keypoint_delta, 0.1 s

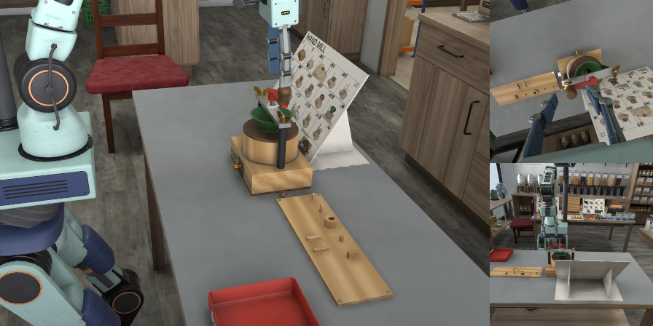R 88 410 1159, 7 99 9, -27 -7 96, 67. Base. Camera 1521, 1 49 87, 100 -2 0

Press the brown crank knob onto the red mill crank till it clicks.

R462482488508503462486497539
